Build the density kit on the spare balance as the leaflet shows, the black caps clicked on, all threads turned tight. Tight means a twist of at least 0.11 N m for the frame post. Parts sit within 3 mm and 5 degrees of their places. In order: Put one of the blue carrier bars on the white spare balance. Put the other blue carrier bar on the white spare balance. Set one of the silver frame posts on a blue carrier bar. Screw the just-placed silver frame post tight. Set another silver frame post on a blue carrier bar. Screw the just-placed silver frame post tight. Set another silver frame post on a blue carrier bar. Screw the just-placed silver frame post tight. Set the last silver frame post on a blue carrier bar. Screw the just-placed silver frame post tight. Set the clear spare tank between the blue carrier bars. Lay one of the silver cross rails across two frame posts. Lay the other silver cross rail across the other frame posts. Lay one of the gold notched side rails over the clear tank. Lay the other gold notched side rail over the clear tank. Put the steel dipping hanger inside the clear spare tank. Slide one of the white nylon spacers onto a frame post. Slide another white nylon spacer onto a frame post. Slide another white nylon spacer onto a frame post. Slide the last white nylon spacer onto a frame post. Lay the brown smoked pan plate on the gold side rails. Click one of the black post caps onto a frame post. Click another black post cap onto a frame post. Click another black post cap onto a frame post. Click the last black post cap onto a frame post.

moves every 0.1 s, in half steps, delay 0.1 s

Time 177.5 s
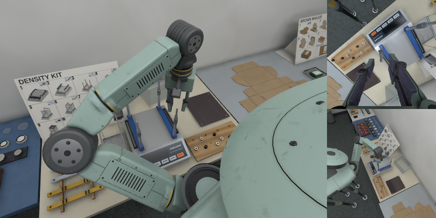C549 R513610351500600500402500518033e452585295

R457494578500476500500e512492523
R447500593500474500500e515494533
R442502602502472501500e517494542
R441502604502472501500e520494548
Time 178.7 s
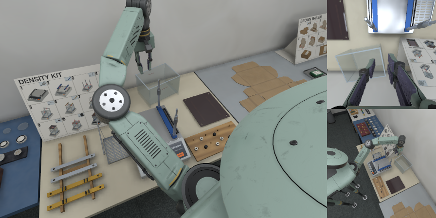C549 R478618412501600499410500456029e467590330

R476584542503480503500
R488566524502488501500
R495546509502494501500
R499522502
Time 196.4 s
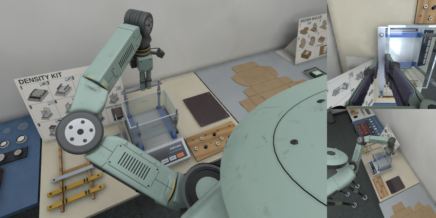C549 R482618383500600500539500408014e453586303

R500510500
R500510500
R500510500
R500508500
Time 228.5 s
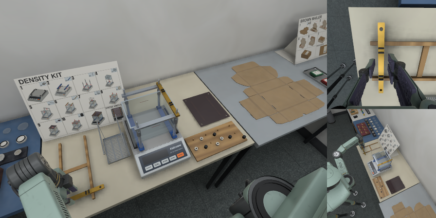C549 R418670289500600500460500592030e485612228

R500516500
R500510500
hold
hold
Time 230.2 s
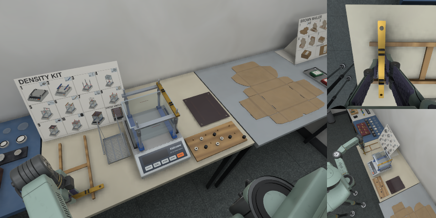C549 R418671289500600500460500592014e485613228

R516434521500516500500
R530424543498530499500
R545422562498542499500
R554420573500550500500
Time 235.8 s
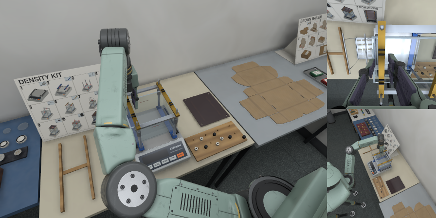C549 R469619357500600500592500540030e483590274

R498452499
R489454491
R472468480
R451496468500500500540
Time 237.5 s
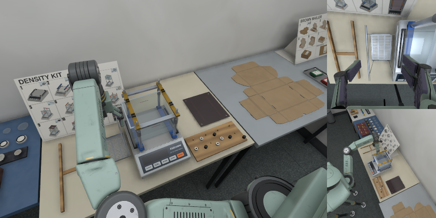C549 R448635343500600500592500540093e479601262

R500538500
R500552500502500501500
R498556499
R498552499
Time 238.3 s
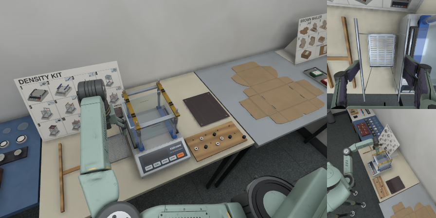C549 R447652343500600500592500540093e477609259

hold
R500498500500500500480
hold
R500500500
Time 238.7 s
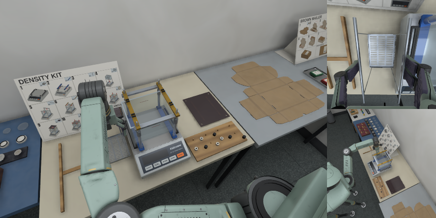C549 R447652343500600500592500540089e477608259

hold
hold
hold
hold
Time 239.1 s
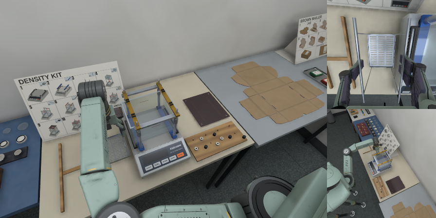C549 R447652343500600500592500540083e477608259

hold
R500490500
R497474500
R493448499500496500500
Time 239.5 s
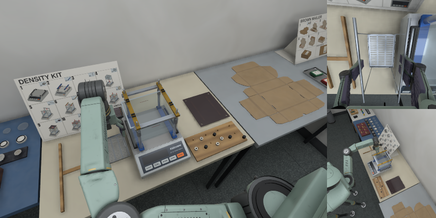C549 R447651343500600500592500540082e477607259

R485428496500488500500
R475414493500478500500
R469406490500470500500
R469406490502462501500
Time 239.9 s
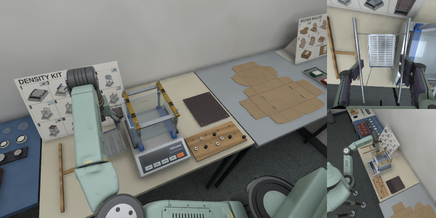C549 R443634342500600500586499551082e480598264

R471406492503456503500
R480410496507454504500
R487414500510454503500
R498422506510456503500
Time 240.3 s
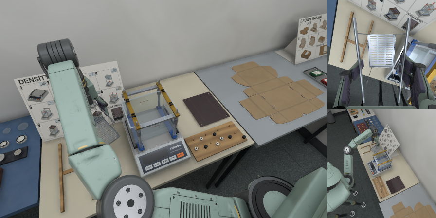C549 R438614340498600505565498576082e484588268

R507426511512456502500
R517430514513456500500
R526434516516456500500
R538440520517456501500
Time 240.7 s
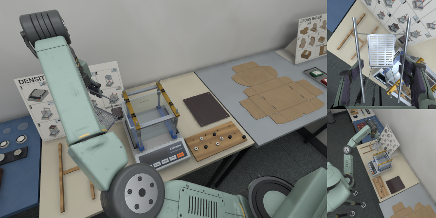C549 R439600342495599512540491591082e487583270

R546446522517456498500
R561454527517456496500e514482480
R577464529517458496500e506492477
R590478530515462494500e503496474
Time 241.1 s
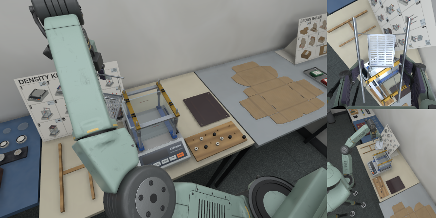C549 R452587348490597523503477597082e491577265

R597490527512464492500e505498478
R598502526509468492500e503498487
R599508524506472492500e501498493
R593508519505476491500e500498500
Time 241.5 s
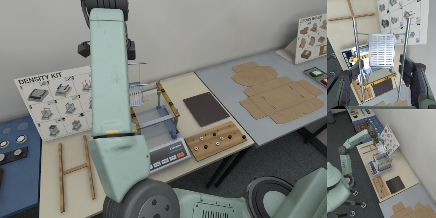C549 R470586354487595528480470593082e492576262

R578508515504480493500e499500507
R555512512502486494500e495506509
R533512507501492496500e492510509
R513506503500496497500e493508505
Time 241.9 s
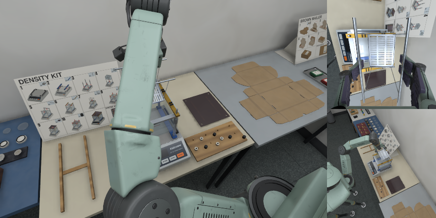C549 R488588357487595529464469588082e491577262

hold
R500500500
hold
hold
R500502500e495508503
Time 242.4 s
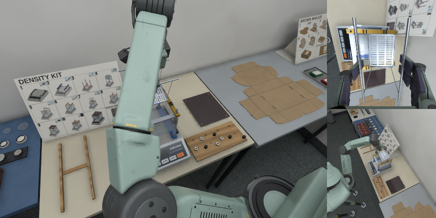C549 R489589358488595528462469587082e491577263

R502506501e491514508
R500508503e487518510
R500508500e488518508
R500508500
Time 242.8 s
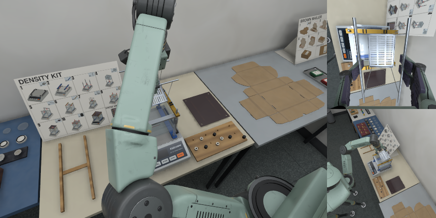C549 R489590358488595528462469587082e489580264

R500508500
R500508500
R500506500
R500506500
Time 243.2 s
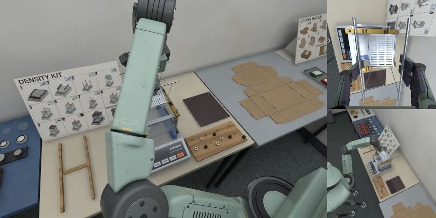C549 R489592358487595528462469587082e488581264

R501504498
hold
R500500500
hold
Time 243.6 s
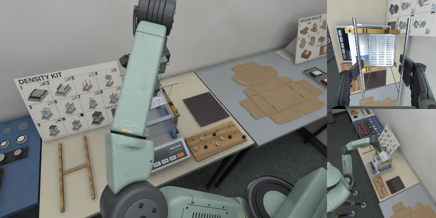C549 R489593358488595528462469587082e488582264

hold
R500506500497500497500
R499514502493500496500
R499526504487500494500
R498536506482500493500
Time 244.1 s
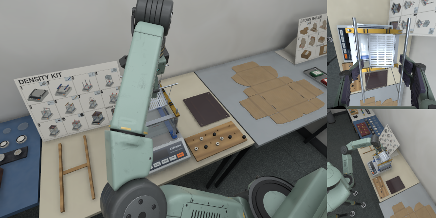C549 R489595358490596524462474589082e488582265

R496540507481500492500
R498542509481500492500
R495542512482500493500
R494542511482500493500
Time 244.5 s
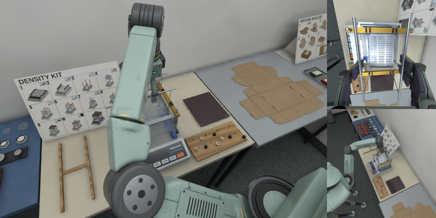C549 R488604360496599510461489591082e487583272

R495544509487500494500
R498546506493500496500
R499550504496500499500
R499550502e484528500
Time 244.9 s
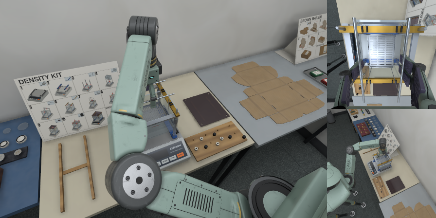C549 R487615362500600501460499592082e486586277

R500540500e487524497
R500528500
R500512500
R500504500
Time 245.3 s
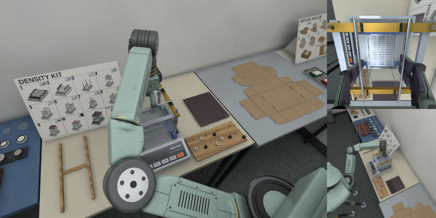C549 R487623362499600500461500592082e483591277

R500500500498500499500
hold
hold
hold
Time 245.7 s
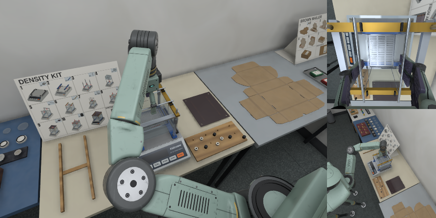C549 R487623362500600499461500592082e483591277

R501502498
R501506498501498498500
R500506500
R498506499
R500508500
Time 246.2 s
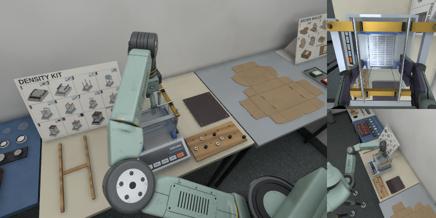C549 R488624362501600500460500592082e483592276

R500508500
R500506500
R500504500
hold
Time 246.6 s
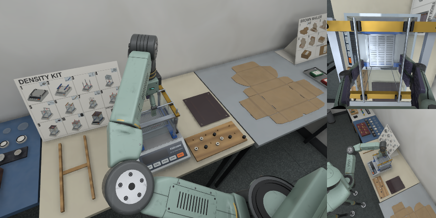C549 R487626362501600500460500592082e482593276

hold
R500500500500500500513
hold
hold
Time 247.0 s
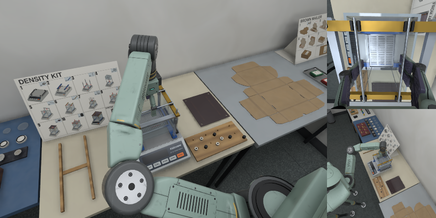C549 R487626362500600500460500591086e482593276

hold
R500498500500502500500
R500488500500504500500
R500472500500508500500
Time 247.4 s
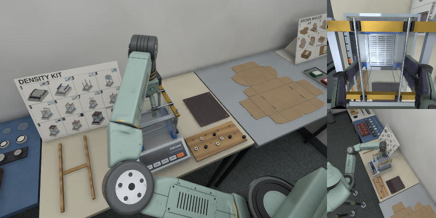C549 R487626362500600500460500592096e482593276

R500448500500516500500
R503430500500522500500
R515436497500522500500
R532454495500522500500
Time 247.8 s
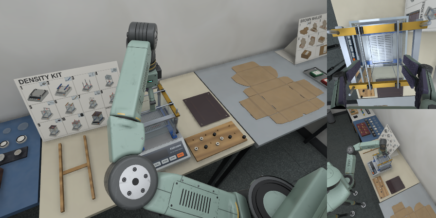C549 R488613362500600500473500596096e485587279

R560472493499526502500
R589490490499530502500
R607504487500534500500
R615514486501538498460e497508510
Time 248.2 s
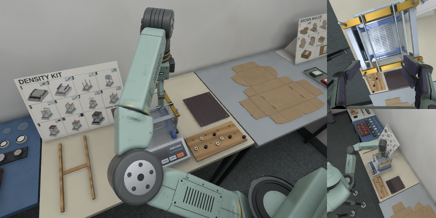C549 R503609360499600500494500600096e487585279

R609532486498538499460e492518519
R602554486498540499460
R590576488500542497460
R576592490500540497460
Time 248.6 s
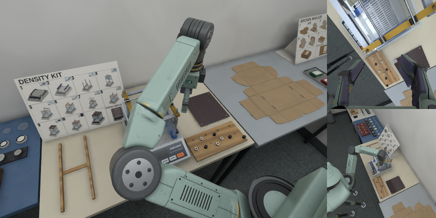C549 R527617357499600500524500597077e485590284

R560602493498538499460
R551608495498536499462e483556527
R546612494500536497500e483564527
R545608493501534498500e487562528
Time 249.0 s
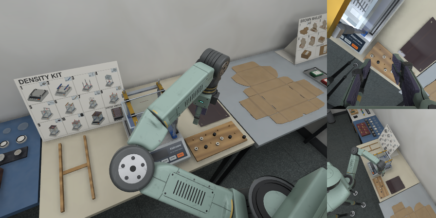C549 R538637355499600500547501588046e482598288

R538598495501528498500
R529586496501522498500
R515560497500514500500
R508538499
